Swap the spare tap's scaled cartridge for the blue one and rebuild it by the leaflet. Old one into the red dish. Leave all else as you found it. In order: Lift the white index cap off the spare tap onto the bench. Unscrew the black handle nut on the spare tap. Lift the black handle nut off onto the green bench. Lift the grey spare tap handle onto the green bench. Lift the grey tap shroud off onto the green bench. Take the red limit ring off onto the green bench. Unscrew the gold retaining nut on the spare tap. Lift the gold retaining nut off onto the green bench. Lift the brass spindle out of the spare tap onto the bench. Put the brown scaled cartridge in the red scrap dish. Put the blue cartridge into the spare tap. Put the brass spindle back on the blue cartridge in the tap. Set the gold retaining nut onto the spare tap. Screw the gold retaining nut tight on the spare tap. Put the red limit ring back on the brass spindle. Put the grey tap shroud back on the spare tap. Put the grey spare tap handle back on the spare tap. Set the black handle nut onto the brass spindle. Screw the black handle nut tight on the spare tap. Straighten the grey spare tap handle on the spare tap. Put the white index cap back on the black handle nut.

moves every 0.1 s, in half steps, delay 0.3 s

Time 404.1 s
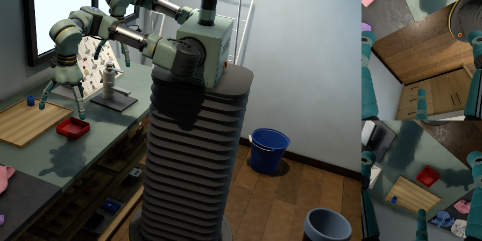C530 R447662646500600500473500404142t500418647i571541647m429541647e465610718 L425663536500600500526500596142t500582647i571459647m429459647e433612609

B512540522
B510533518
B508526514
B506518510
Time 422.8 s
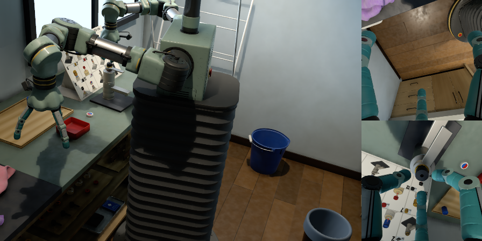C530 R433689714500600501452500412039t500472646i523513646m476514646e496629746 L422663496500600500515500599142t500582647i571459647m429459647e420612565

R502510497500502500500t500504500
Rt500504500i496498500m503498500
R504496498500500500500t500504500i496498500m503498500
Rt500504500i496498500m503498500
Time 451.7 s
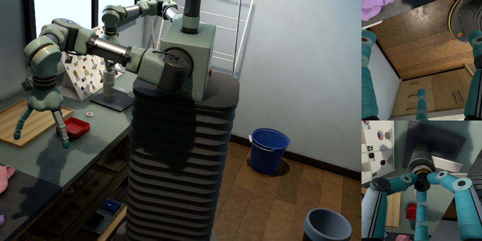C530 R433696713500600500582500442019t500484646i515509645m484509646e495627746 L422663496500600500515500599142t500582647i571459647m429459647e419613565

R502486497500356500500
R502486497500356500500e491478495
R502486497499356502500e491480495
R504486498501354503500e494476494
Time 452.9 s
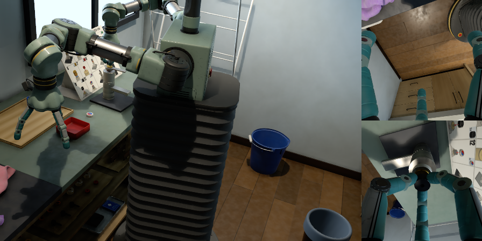C530 R433694713500600500455500589019t500484646i516508645m485510646e495618745 L422663496500600500515500599142t500582647i571459647m429459647e419613565

R504498498500428500500
Rt499524486i473484481m530482477
Rt499522488i475485483m528483480
Rt499517492i481489489m522486486
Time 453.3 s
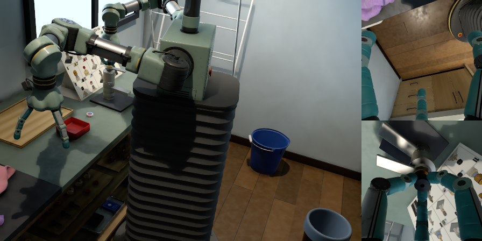C530 R433694713500600500404500529019t500484646i516508645m485510646e494617745 L422663496500600500515500599142t500582647i571459647m429459647e419612565

hold
R501490498
R502478497502502501500t499518491
R501466489502508501500
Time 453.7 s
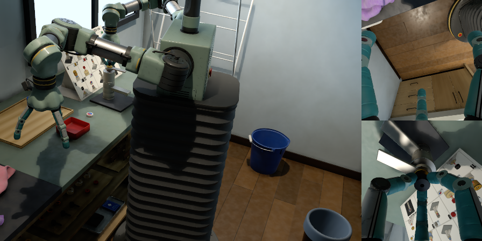C530 R433694713500600500403500523019t500483646i516508645m485509646e494617745 L422663496500600500515500599142t500582647i571459647m429459647e419612565

R503458479500516500500
R503468458500524500500
R503488435500530500500e463482481
R505518415501534498500e446498478
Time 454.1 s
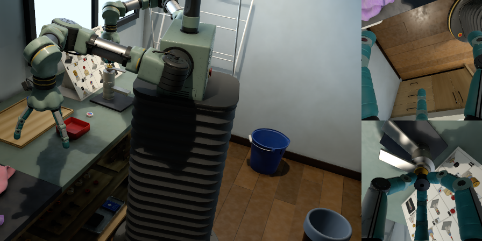C530 R433691713500600500403500525019t500483646i516508645m485509646e495616745 L422663496500600500515500599142t500582647i571459647m429459647e419612565

R505544402501538498500e431512472
R507564398500540500500t499519490i479488488m524486485e426532472
R505580402499542502500t499522488i477487485m527484482e420542463
R506590409497542501500t499524486i474485482m529483479
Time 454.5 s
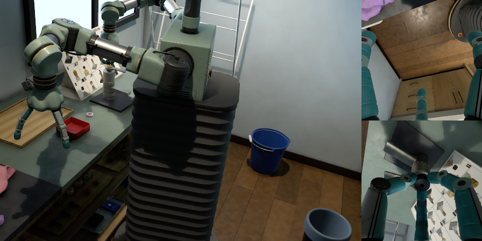C530 R434690701500600501409500542019t500483646i516508645m485509646e490613742 L422663496500600500515500599142t500582647i571459647m429459647e419613565

R505598418497542501500t499525485i473484480m530482477
R506604425499542502500t499524485
R505608434499542502500t499524486
R506610446499540502500
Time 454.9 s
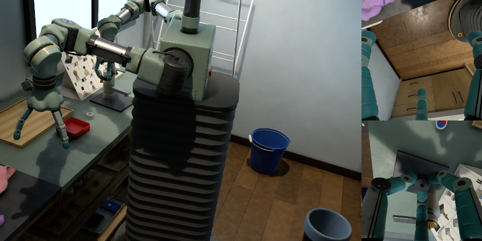C530 R434705685501600500423500564019t500484646i516509645m485509646e477619737 L422663496500600500515500599142t500582647i571459647m429459647e419613565

R505610459499536502500
R504602472500532500500
R503588483500526500500
R502568492500520500500
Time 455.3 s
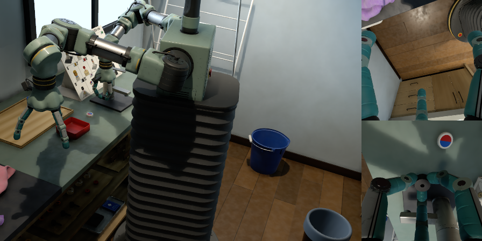C530 R435722674500600500439500579019t500484646i516509645m485509646e466633730 L422663496500600500515500599142t500582647i571459647m429459647e419613565

R501548498t499522488i475486483m528483480
R502528501t500511495i487492493m515491492
R503512499499502502500t500500499i499500500m501500500
Rt500499500i501500500m499501500
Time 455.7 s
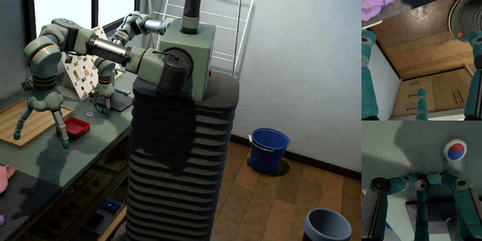C530 R435740671501600500454500589019t500484646i516509645m485509646e463646725 L422663496500600500515500599142t500582647i571459647m429459647e419613565

R503500499499500502500t500498500i502501500m498501500
Rt500497499i503501499m498501499
Rt500492500i507504500m493504499
Rt500492501
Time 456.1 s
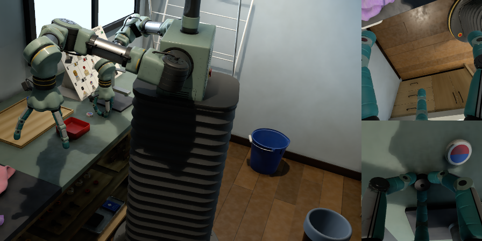C530 R435743671500600500456500590023t500482646i518510646m483510647e463649725 L422663496500600500515500599142t500582647i571459647m429459647e419612565

Rt500494501i504503501
hold
hold
hold
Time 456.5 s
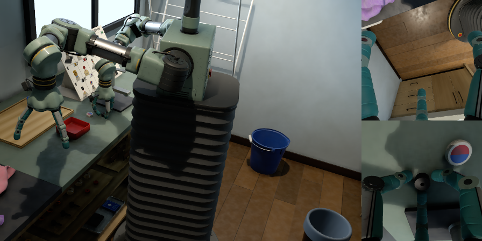C530 R435743671500600500455500589038t500474647i524513646m477514646e463649725 L422663496500600500515500599142t500582647i571459647m429459647e419613565

hold
hold
R502496501
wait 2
R503488499
R503476499t500495500i504502501m496502501
R503460499500506500500t500493500i506504501m494503501
R503448499500512500500i505503500m495503500
R502434501500526500500
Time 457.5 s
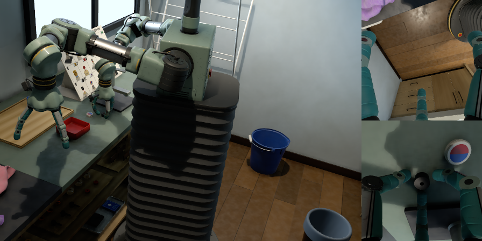C530 R435743671500600500455500589040t500472647i524514646m476515646e463649725 L422663496500600500515500599142t500582647i571459647m429459647e419613565

R501424505500536500500
R500414512500546500500m499500500
R501406519501554498500
R501404526501560498500
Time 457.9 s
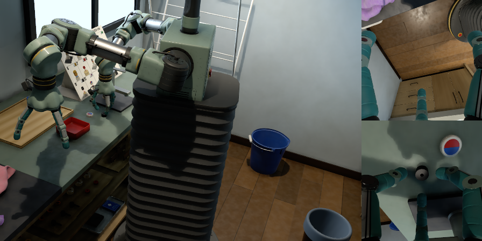C530 R435736671500600500459500591052t500466647i529517647m471517647e464644727 L422663496500600500515500599142t500582647i571459647m429459647e419613565

R501404535501564498500
R501408542500566500500
R500410548500570500500
R502414554500572500500
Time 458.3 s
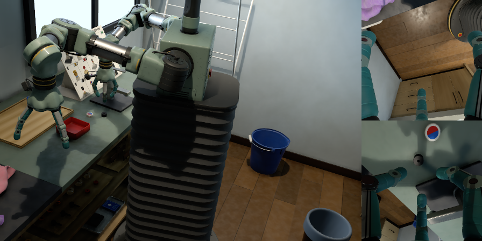C530 R435721673500600500487500599053t500465647i530517647m470517646e468636731 L422663496500600500515500599142t500582647i571459647m429459647e419613565

R501418558500574500500
R500422564500574500500
R499428571501574498500
R498434577501572498500
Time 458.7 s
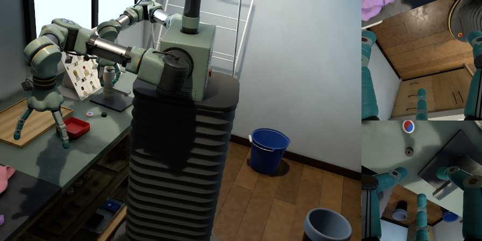C530 R434705681500600500528500596053t500465647i530517647m470517646e476630737 L422663496500600500515500599142t500582647i571459647m429459647e419613565

R498442580501570498500
R498452580502566501500
R500464573502564501500
R500480564502558501500
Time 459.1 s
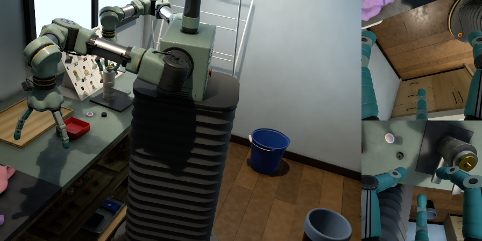C530 R434691694500600499571500570053t500465647i530517647m470517646e486625742 L422663496500600500515500599142t500582647i571459647m429459647e419613565

R500494553500554500500e521496507
R502508538500546500500e511502504
R502514522500540500500
R502512508503526499500
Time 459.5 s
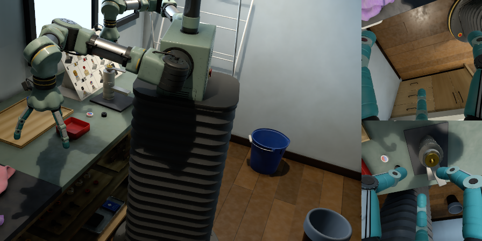C530 R433684708500600500593500537053t500465647i530517647m470517646e494624745 L422663496500600500515500599142t500582647i571459647m429459647e419613565

hold
hold
R502498497500500500500
hold
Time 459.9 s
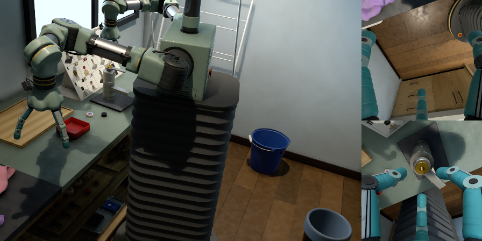C530 R433686713500600499599500514053t500465647i530517647m470517646e496625746 L422663496500600500515500599142t500582647i571459647m429459647e419612565

R502500497500502500500
R501512498500516500500
R501528498500532500500
R501550498500540500500
R504560498499534502500
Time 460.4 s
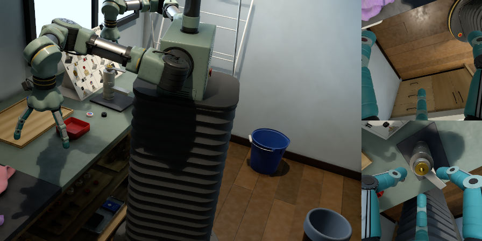C530 R433687713500600500599500510053t500465647i530517647m470517646e496625746 L422663496500600500515500599142t500582647i571459647m429459647e419612565

R504558498499520502500
R503544499t500505500i496498500m503498500
R501524498502504501500m504498500
R501510498t500505500i496498500m504498500
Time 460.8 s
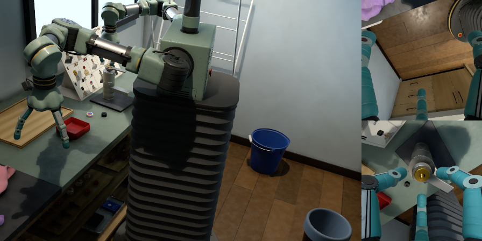C530 R433694713500600500600500491053t500465647i530517647m470517646e495628746 L422663496500600500515500599142t500582647i571459647m429459647e419612565

Rt500505500i496498500m504498500
Rt500505500i496498500m504498500
R503496499500498500500t500505500i496497500m504498500
Rt500505500i496497500m504498500
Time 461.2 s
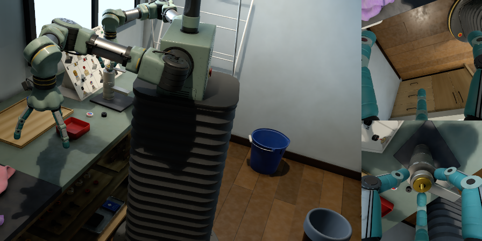C530 R433700714500600500599500486046t500470647i527516647m473516646e495631746 L422663496500600500515500599142t500582647i571459647m429459647e419612565

Rt500503499i497498499m503498499
Rt500509496i489494495m511493495
Rt500515493i482490491m519489491
Rt500516492i480489489m521488489
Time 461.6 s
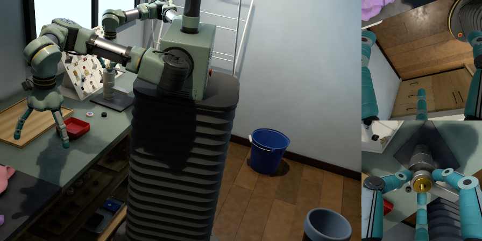C530 R433701714500600500599500487037t500475647i523513647m476514647e495631746 L422663496500600500515500599142t500582647i571459647m429459647e419612565

Rt500515493
R502496497m520489490
R503496495
hold
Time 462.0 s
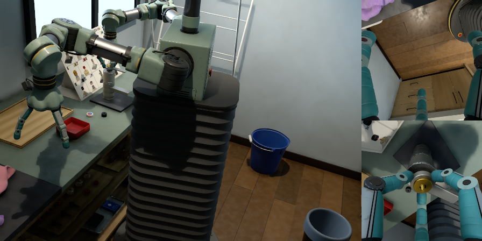C530 R433701714500600500599500487034t500477646i522513646m477513646e495631746 L422663496500600500515500599142t500582647i571459647m429459647e419612565

hold
hold
hold
R502484497
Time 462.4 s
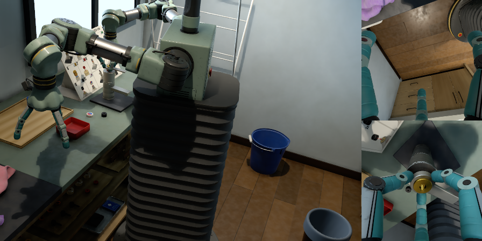C530 R433701713500600500599500487034t500477646i521513646m477513646e495631746 L422663496500600500515500599142t500582647i571459647m429459647e419612565

R504470498
R502460497
R503456499
R506448501500496500500i482488491m521490490
R515442506500490500500
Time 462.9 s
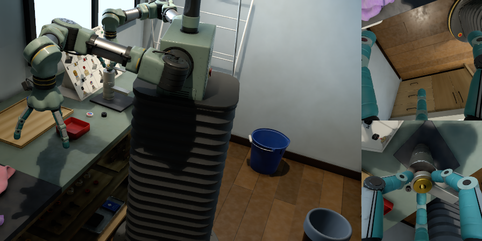C530 R433699713500600500599500487034t500477646i521513646m477513646e495631746 L422663496500600500515500599142t500582647i571459647m429459647e419612565

R537438523500480500500
R561444542500472500500
R585464560500464500500
R597488569500460500500
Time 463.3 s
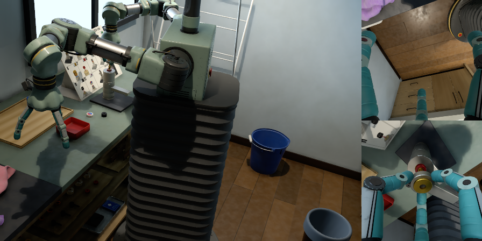C530 R434691714500600500599500489034t500477646i522513646m477513646e497627747 L422663496500600500515500599142t500582647i571459647m429459647e419612565

R600522571501456498500
R593550567501454498500
R580578557501452498500i480489490
R567594548501450498500
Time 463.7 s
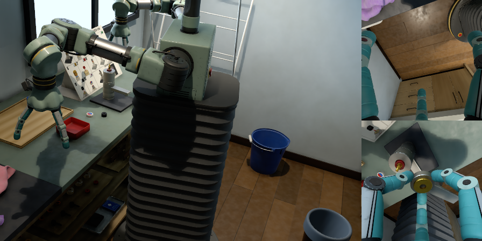C530 R444684721499600500600501506034t500477646i522513646m477513646e513627750 L422663496500600500515500599142t500582647i571459647m429459647e419612565

R554608535500450500500
R543614529500450500500
R532620521500452500500
R526624515500454500500
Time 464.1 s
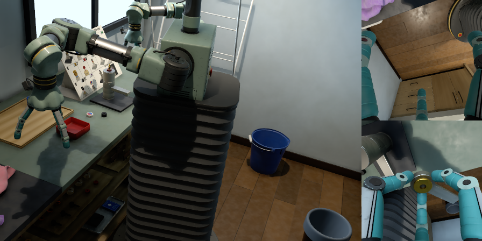C530 R460694733500600500594500533034t500477646i522513646m477513646e530632751 L422662496500600500515500599142t500582647i571459647m429459647e419612565

R518622508502458501500
R513616505502462501500
R508600502502466501500
R504582500499472502500
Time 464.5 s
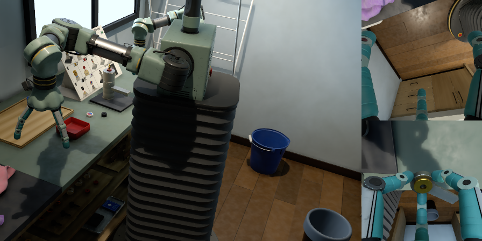C530 R467715739501600500580500560034t500477646i522513646m477513646e532634751 L422663496500600500515500599142t500582647i571459647m429459647e419612565

R504558498499482502500e462510502
R504540498t500511496i485491493m516492493
R501518498502500501500t500504499i495497498m506497498
Rt500499500i501500500m499500500
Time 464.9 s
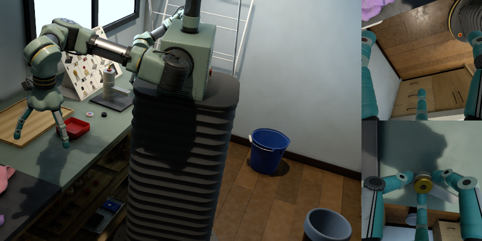C530 R469737740501600500562500578034t500477646i521513646m477513646e525637751 L422663496500600500515500599142t500582647i571459647m429459647e419612565

Rt500498500i502501500m498501500
Rt500497500i502501500m497502500
R501496498t500496500i503502500m497502500
Rt500492500i506503500m495503500
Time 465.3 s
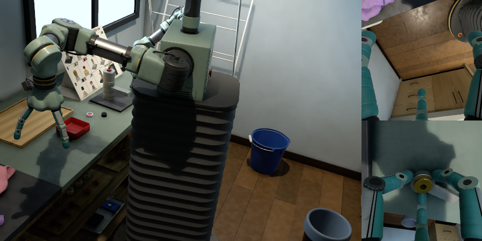C530 R469743740500600500560500580036t500476646i523514646m477514646e522638751 L422663496500600500515500599142t500582647i571459647m429459647e419613565

hold
R501498498500498500500t500495500
hold
hold
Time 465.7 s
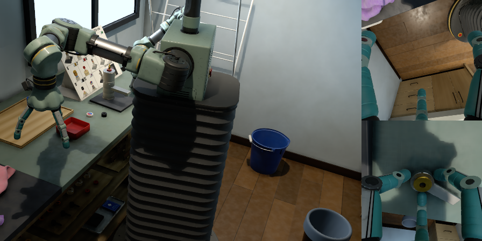C530 R469743740500600500560500580046t500470646i526516646m473516646e522638751 L422663496500600500515500599142t500582647i571459647m429459647e419613565

R502480497
R502460497t500495500i504502500m496502500
R500432496t500490500i509505500m491505500
R500412496
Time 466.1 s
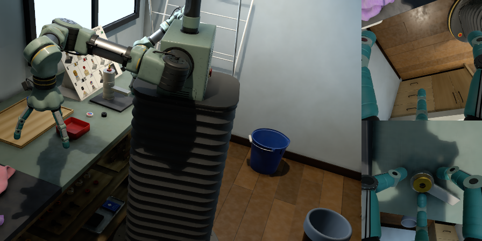C530 R469743740500600500560500580053t500465646i530517646m470517646e522638751 L422663496500600500515500599142t500582647i571459647m429459647e419613565

R493388492
R487374486
R477368480500500500500
R469368473
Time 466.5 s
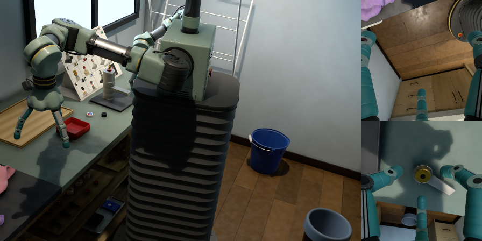C530 R469736740500600500559500580066t500458646i535520646m465520646e527636751 L422663496500600500515500599142t500582647i571459647m429459647e419613565

R456374464
R445382455
R430394444
R420404438e398462497 Le500500500
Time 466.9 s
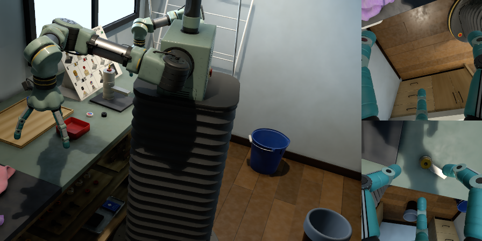C530 R465712737499600500560500580073t500456646i539522646m461522646e533634751 L422663496500600500515500599142t500582647i571459647m429459647e419613565

R409422430
R405442428
R410472428
R422496439
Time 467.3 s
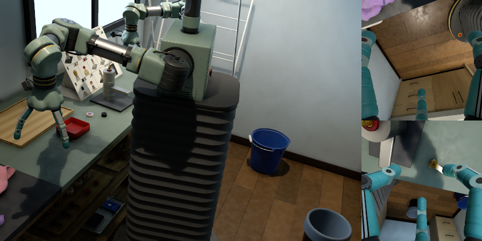C530 R454693729500600500559500580073t500456646i539522646m461522646e521630751 L422663496500600500515500599142t500582647i571459647m429459647e419613565

R447518456
R469526473
R489520487
hold
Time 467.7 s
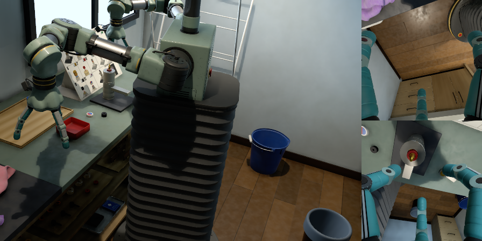C530 R438686717501600500560500580073t500455646i539522646m461522646e501624748 L421663496500600500515500599142t500582647i571459647m429459647e419612565

R501500498
hold
hold
hold
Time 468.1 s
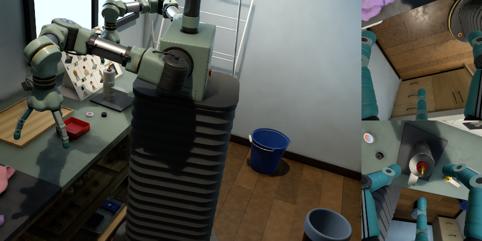C530 R434690713500600500560500580073t500455646i539522646m461522646e496625746 L422663496500600500515500599142t500582647i571459647m429459647e419612565

hold
R501516498
R501538498
R501566498
R501580498
R503574499
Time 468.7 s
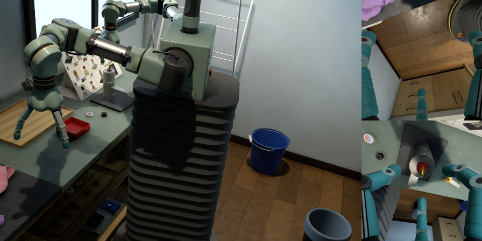C530 R433691713500600500560500580073t500455646i539522646m461522646e496625746 L422663496500600500515500599142t500582647i571459647m429459647e419612565

R503558499t500504500i496498500m503498500
R503530499t500505500m504498500
R502512497499502502500t500505500i496498500m504498500
Rt500505500i496498500m504498500
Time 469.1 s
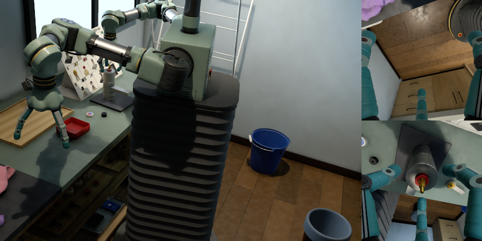C530 R433704713501600500560500580073t500455646i539522646m461522646e494631746 L422663496500600500515500599142t500582647i571459647m429459647e419612565

R502498497500500500500t500505500i496498500m504498500
Rt500505500i496498500m504497500
Rt500505500i496498500m504497500
Rt500500501i496497500m504497500
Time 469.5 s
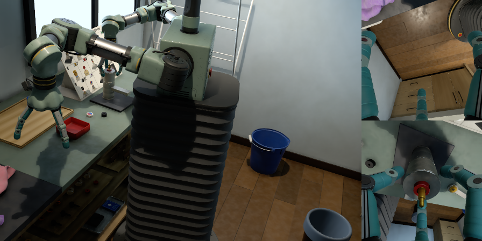C530 R433708713500600499560500580063t500461646i534520646m465520646e494633746 L422663496500600500515500599142t500582647i571459647m429459647e419612565

Rt500499500i501500500m504498500
Rt500507498i492495498m508496498
Rt500521492i477486490m523487490
Rt500531486i464479479m535480479
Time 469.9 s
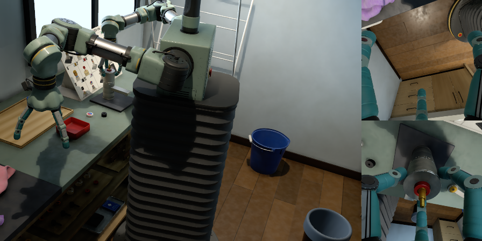C530 R433708713500600500560500580055t500464647i531518647m470517647e494633746 L422663496500600500515500599142t500582647i571459647m429459647e419612565

Rt500533485i461478477m537479477
Ri462478477
hold
R503494499
R503484499
R503470499
R503450499
R504436498
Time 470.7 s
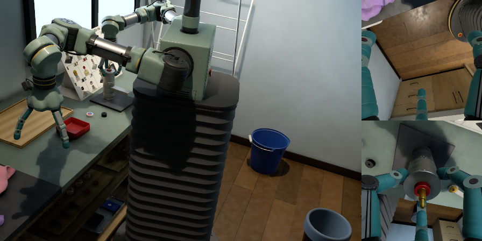C530 R433708713500600500560500580050t500468646i529517646m471516646e494633746 L422663496500600500515500599142t500582647i571459647m429459647e419612565

R502416497
R502402497
R502400492
R504410481
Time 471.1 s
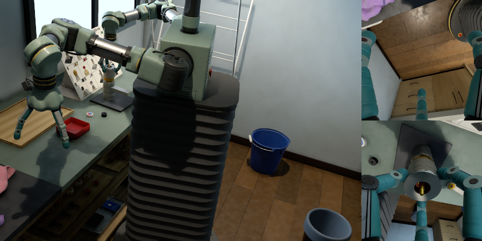C530 R433702713500600500560500580050t500468646i529517646m471516646e495630746 L422663496500600500515500599142t500582647i571459647m429459647e419612565

R504436456e475468488
R505464427e460474482
R506496400e444490477
R506520384
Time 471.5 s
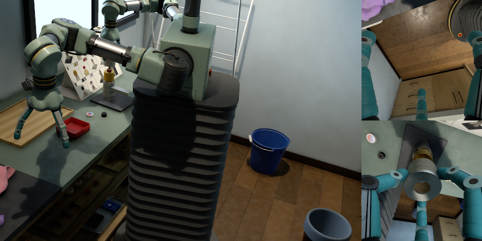C530 R433685712500600500560500580050t500468646i529517646m471516646e496624746 L422663496500600500515500599142t500582647i571459647m429459647e419612565

R507540378
R510556377
R512566382
R510574389
